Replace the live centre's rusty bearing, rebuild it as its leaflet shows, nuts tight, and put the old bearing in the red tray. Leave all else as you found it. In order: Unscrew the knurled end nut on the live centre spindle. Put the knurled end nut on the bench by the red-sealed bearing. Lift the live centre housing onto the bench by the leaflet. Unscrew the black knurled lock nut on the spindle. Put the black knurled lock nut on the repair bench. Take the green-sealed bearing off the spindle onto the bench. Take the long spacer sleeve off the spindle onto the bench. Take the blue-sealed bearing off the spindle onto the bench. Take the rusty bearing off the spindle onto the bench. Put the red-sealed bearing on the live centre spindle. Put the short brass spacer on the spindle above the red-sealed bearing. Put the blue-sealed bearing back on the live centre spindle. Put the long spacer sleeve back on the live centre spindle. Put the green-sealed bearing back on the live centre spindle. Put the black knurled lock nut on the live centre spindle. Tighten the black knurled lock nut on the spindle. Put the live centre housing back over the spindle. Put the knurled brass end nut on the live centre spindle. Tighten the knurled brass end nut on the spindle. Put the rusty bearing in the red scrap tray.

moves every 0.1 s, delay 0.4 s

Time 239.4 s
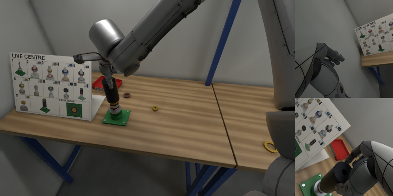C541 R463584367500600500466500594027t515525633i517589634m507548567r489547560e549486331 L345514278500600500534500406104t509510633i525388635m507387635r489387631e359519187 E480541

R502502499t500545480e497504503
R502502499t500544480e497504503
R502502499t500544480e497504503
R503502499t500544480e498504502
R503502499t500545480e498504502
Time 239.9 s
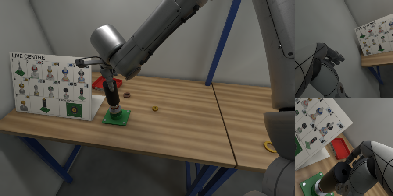C541 R463587367500600500466500594027t515525633i517589634m507548567r489547560e548488332 L345514278500600500534500406104t509510633i525388635m507387635r489387631e359519187 E480541

R503502499t500545480e497505503
R502502499t500545480e497504503
R502502499t500544480e497504503
R502503499t500544480e497505503
R502502499t499545480e497505503
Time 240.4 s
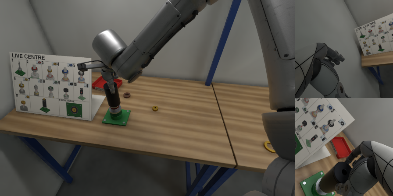C541 R464591367500600500466500594027t515525633i517589634m507548567r489547560e548490334 L345514278500600500534500406104t509510633i525388635m507387635r489387631e359519187 E480541

R503502499t499545480e498506503
R503502499t499545480e497504502
R502502499t499545480e497504502
R502502499t499545480e496504502
R502503499t499545480e497505503
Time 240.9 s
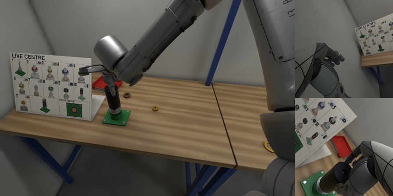C541 R464593367500600500466500594027t515525633i517589634m507548567r489547560e548492335 L345514278500600500534500406104t509510633i525388635m507387635r489387631e359519187 E480541

R502503499t499545480e496505503
R502503499t499545480e496505503
R502503499t499545480e497505503
R502502499t499545480e497505502
Rt499545480e497503501
